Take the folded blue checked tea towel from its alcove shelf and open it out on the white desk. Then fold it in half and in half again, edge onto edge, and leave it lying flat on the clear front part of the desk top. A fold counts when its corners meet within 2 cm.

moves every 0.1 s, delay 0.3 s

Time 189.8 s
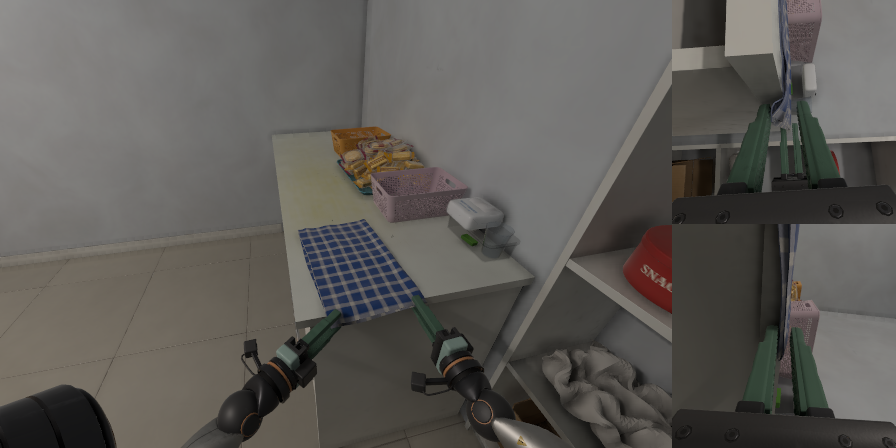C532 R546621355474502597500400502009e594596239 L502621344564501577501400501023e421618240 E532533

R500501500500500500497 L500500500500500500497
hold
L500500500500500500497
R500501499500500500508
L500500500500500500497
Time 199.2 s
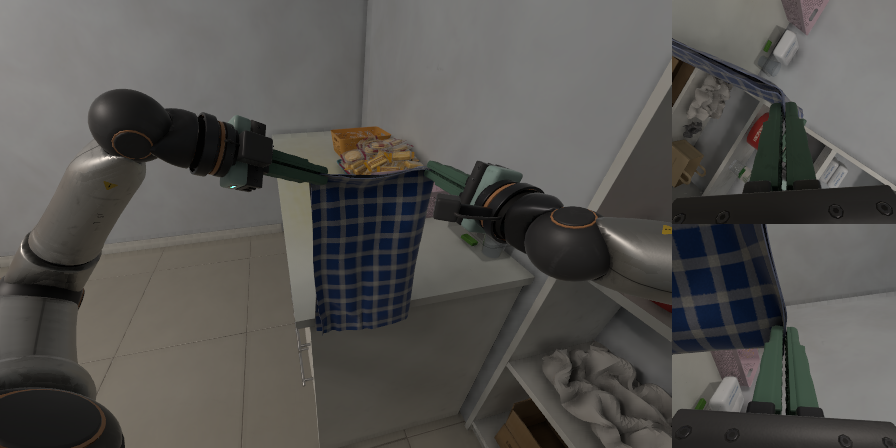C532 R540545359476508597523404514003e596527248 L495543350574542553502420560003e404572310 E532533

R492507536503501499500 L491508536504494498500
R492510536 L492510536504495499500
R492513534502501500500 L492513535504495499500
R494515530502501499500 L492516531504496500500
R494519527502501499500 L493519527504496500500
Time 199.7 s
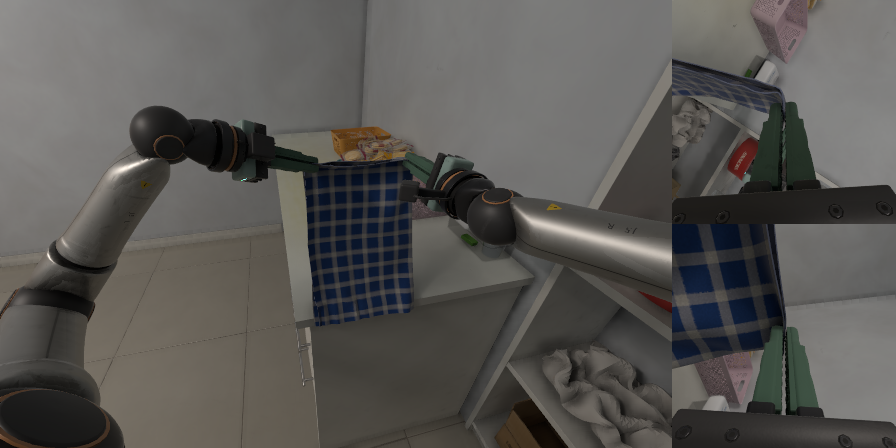C532 R535548380477504597521403509003e581537261 L491547371570537562495417555003e406577309 E532533

R495523521 L495523521503497500500
R497526515499500499500 L496525515503498500500
R499526508498500499500 L497525508503498500500
R500524503497500500500 L499524503502499501500
R500519501 L500519500502499501500
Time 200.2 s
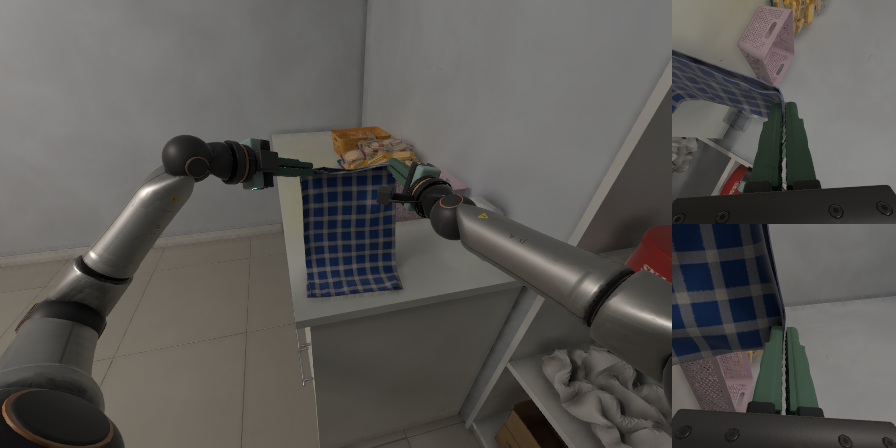C532 R532558394478502598520402507003e565553268 L487557385566532568491414550003e408585307 E532533

R500514500498500499500 L500514500
R500508500 L500508500
R500502500
hold
hold
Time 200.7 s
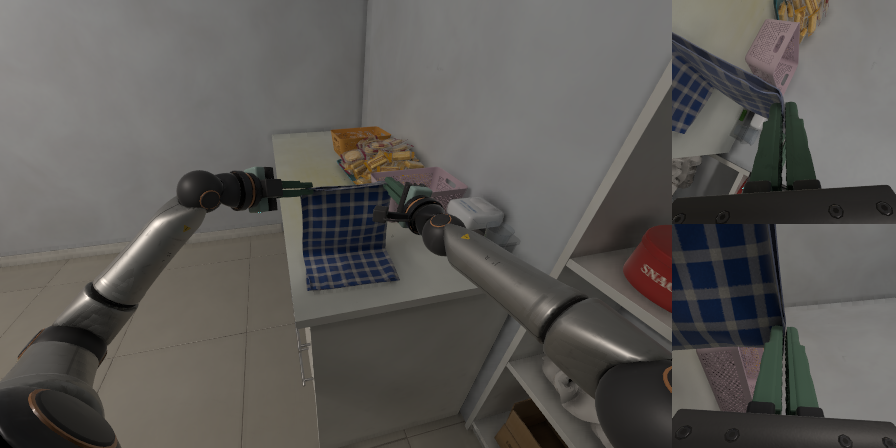C532 R531568396478506597519402511003e562558269 L487567387565530570491412546003e408591303 E532533

hold
hold
hold
hold
hold
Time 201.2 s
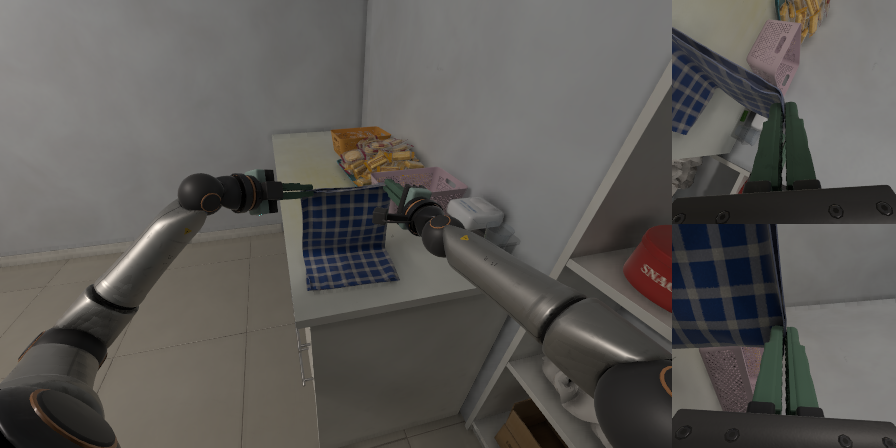C532 R531569396478507597519402511003e562558269 L487567387565530570491412546003e408591303 E532533

hold
R500506500 L499506501501500500500
R500512500499500499500 L499512503
R500518500499500498500 L499518505502501501500
R500521500499500498500 L499521505502501501500
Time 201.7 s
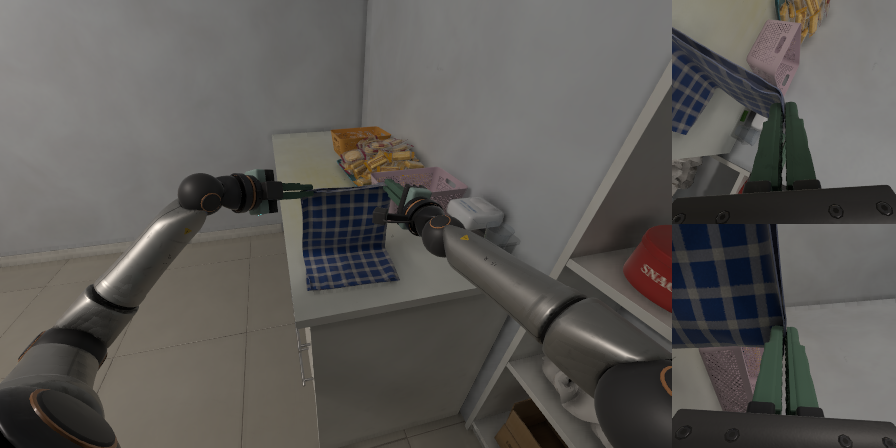C532 R531569396478507597519402511003e562558269 L487567387565530570491412546003e408592302 E532533

R500523498498500498500 L499523503502500501500
R501522497498500498500 L499522501503501501500
R501521495499500498500 L500521497503502501500
R501520494499500498500 L501520494503502501500
R501516494 L501516494503501502500
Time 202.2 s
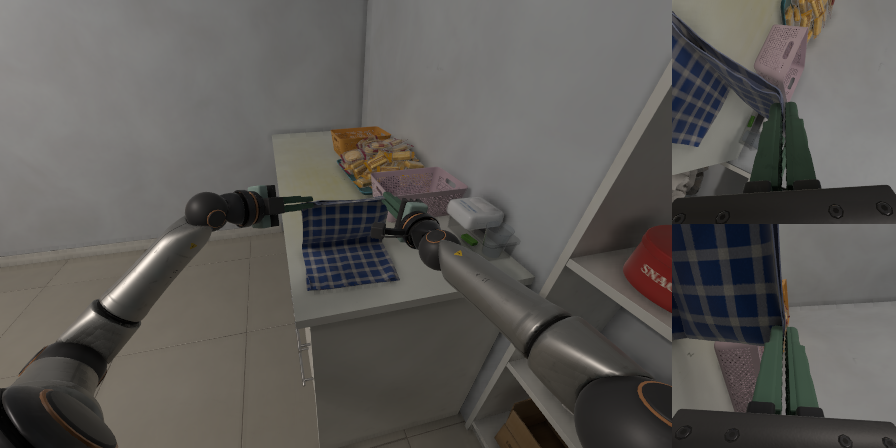C532 R531579395478510597516402513003e561565268 L486578389565529570493410543003e409597297 E532533

R501511496 L500511496502501501500
R500506498 L500506498
R500502499
hold
hold
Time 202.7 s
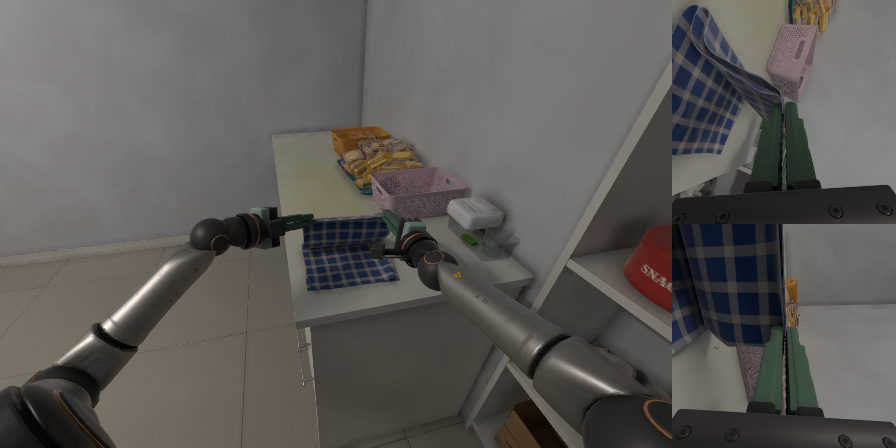C532 R532588393478511597513402514003e564569267 L487587387567527570496408539003e408601292 E532533

hold
hold
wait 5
R500507496499500499500 L500508496502501501500
R500515492499500498500 L500516491504502502500
R501522488500501497500 L501522487506502502500
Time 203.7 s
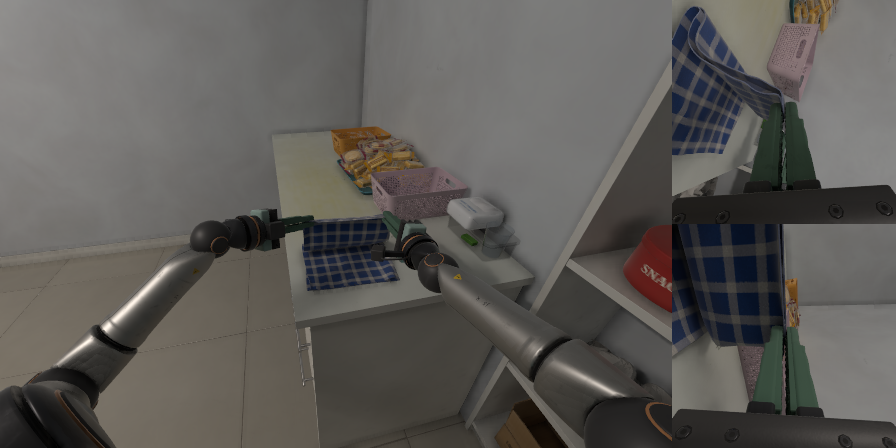C532 R532588393478511597513402514003e564569267 L487587387567527570496408539003e408601292 E532533

R501526485500501497500 L502526484507503503500
R502526483499501496500 L502527482507503503500e493504477
R502527481499501495500 L502527481507503503500
R501525481499501495500 L502525481508503503500
R501522482499501496500 L502522482507503504500
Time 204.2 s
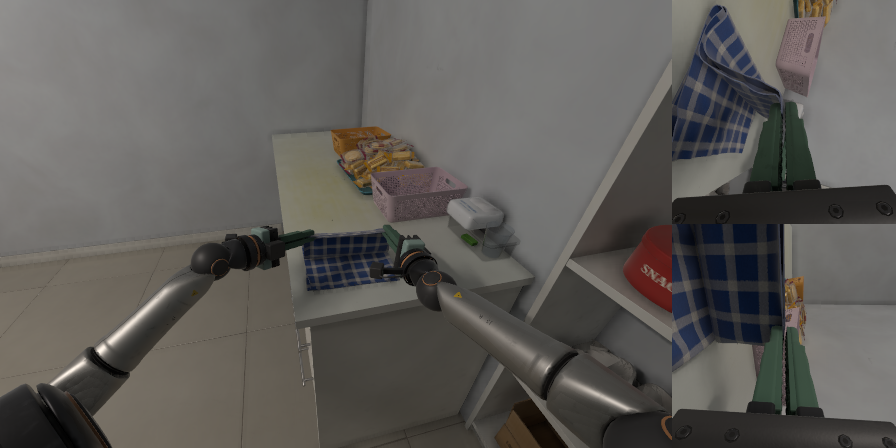C532 R532598387480513597509402516003e571573264 L487597381569523569502405530003e406604282 E532533

R501517485499500497500e510501497 L502518484505503503500
R501513488499500497500e507499499 L501514488504502502500
R501507494e503500500 L500507494502501501500
L500502498501501501500
hold
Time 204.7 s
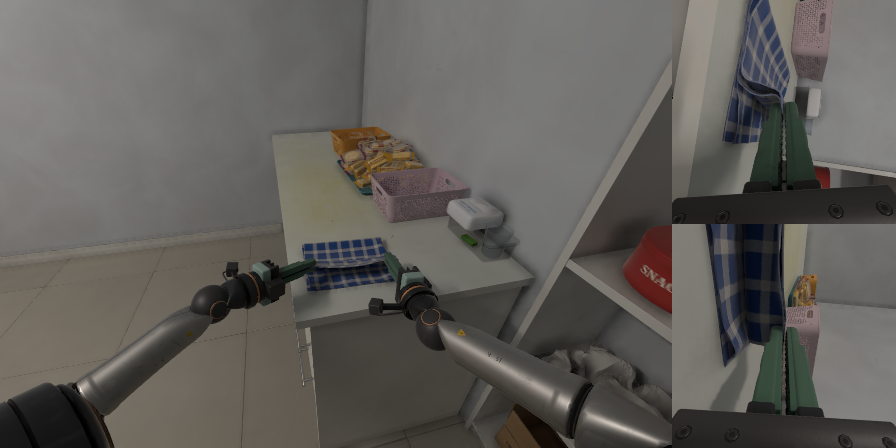C532 R533611377483517597502402517003e578576262 L489610371571519568509402518003e402604274 E532533

hold
hold
R500502497 L501503498
R501505494 L501506496501501501500
R502508492500500499500 L502508494
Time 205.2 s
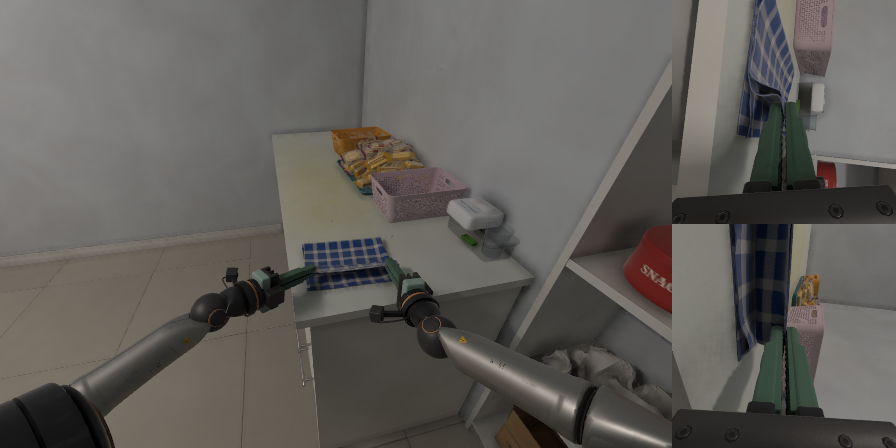C532 R534612376483517597501402518003e578576261 L489611370572518567510402516003e401603274 E532533

R502508492 L501508494501501501500
R502507493499500499500 L501507495502501501500
R501506495499500499500 L501505497501501501500
R501503498 L501503498
hold
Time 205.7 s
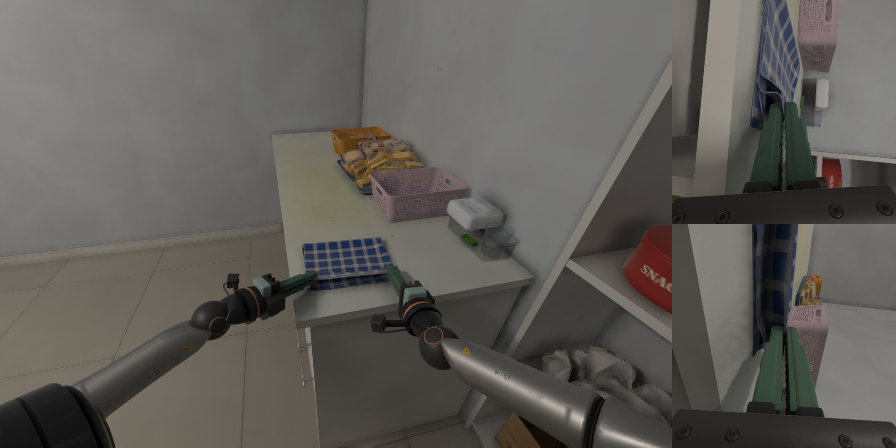C532 R534616372483518597500402518003e581577260 L489614368573518566512402514003e400602273 E532533

R500500500
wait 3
R500498500 L500498500
R500497500500500500510 L500497500501500500510
R500497500 L500497500
R500498499 L499497500
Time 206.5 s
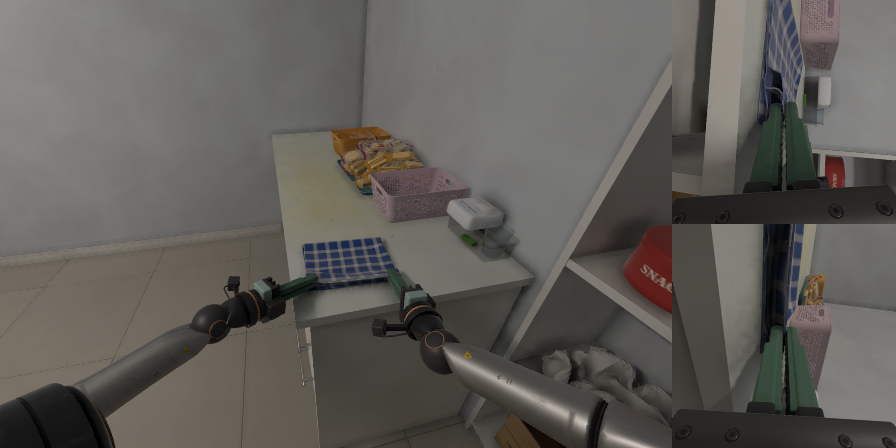C532 R534616372483518597499402519003e581577260 L490615367573518566512402514003e400602273 E532533

R501498498 L498497499
R501498496 L497498497
R502497490 L493498493
R502496484e514490496 L487497490
R503495479e516484496 L482495486
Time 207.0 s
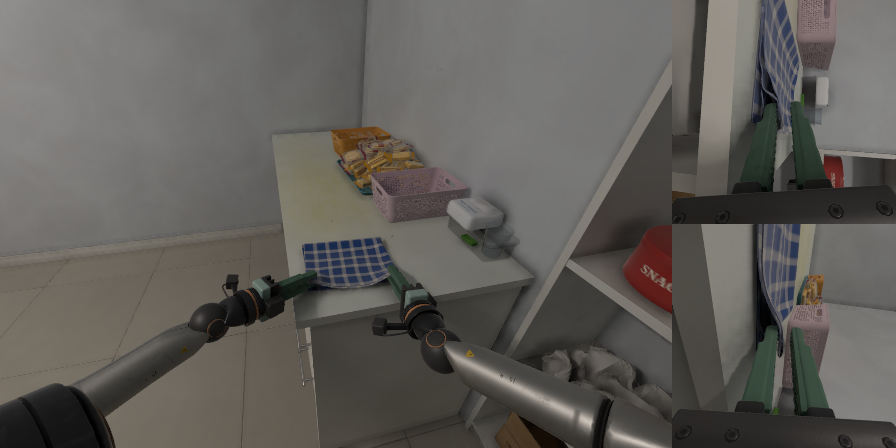C532 R535615371484519597499402519013e582576259 L489613367573518566512402513013e399601272 E532533

R504493476e519485493 L480493486500499500500
R505490472e522486490 L478488494502495498500
R506486469500500500527 L477483505504490496527e508519471
R505481470 L476480514506487495500e524537468
R504478474 L476480518506485495500e534542474
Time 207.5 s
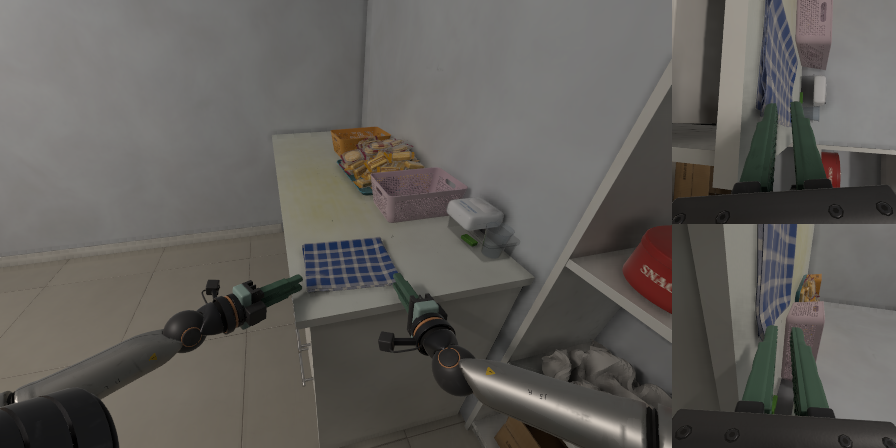C532 R537612358484519597499402519013e592569256 L480610361571517568511401513013e390592266 E532533

R503479480e513479492 L479484516505487495500e534536481
R502483486e507477497 L484489512504490497500e527525489
R501491493e502485499 L491495507e515513495
Re501494500 L497499502501498499500e506505498
L500500500
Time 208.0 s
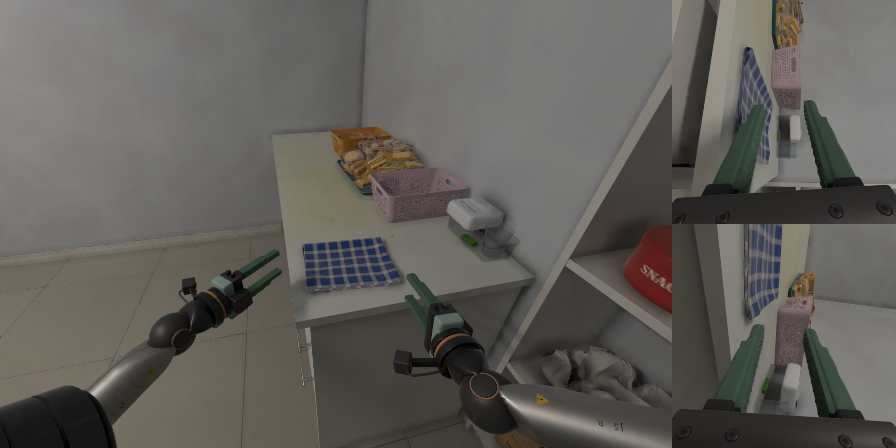C533 R538602350484519597499402519040e600559256 L467601373554504584501400504040e405610258 E532533

R500499501
hold
hold
hold
hold
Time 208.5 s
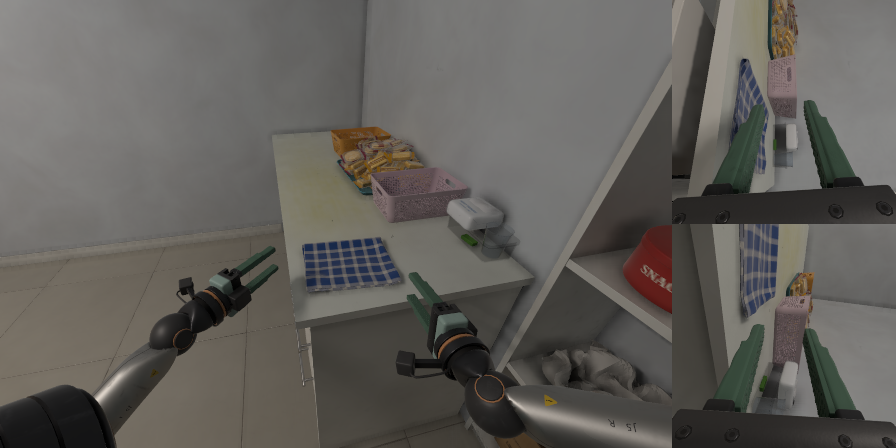C532 R539600345484519597499402519040e601557251 L467600369553503585500400503040e406611253 E532533

hold
hold
hold
hold
hold
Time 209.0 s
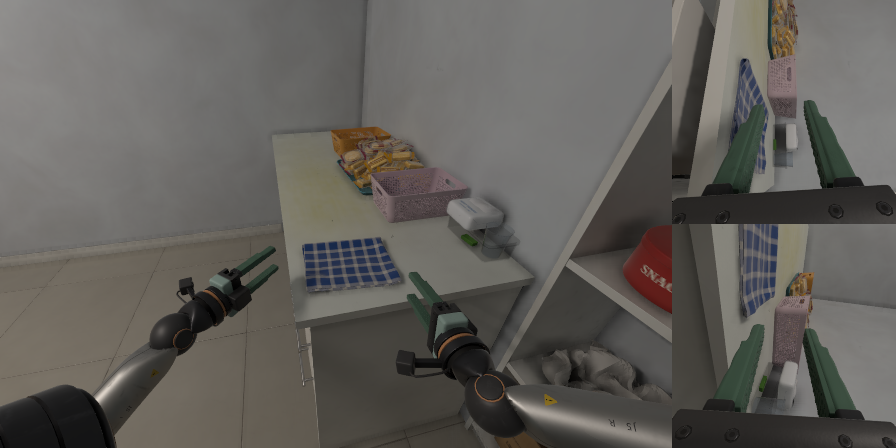C532 R539600345484519597499402519040e601557251 L467600369553503585500400503040e406611253 E532533

hold
hold
hold
hold
hold
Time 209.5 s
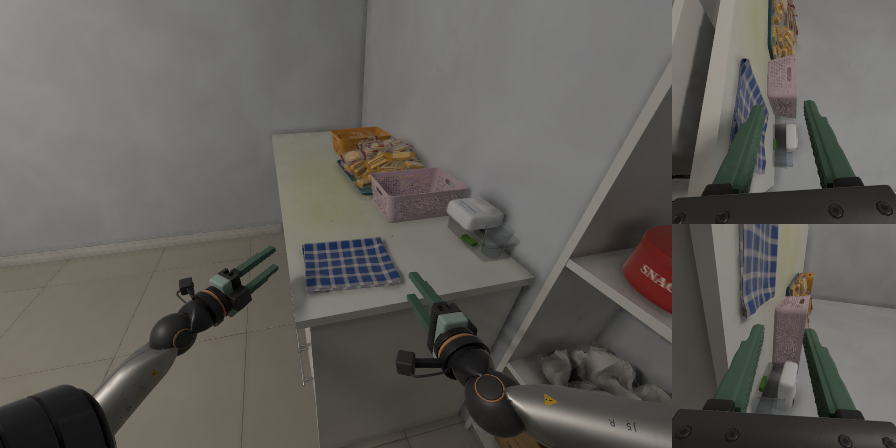C532 R539600345484519597499402519040e601557251 L467600369553503585500400503040e406611253 E532533

done
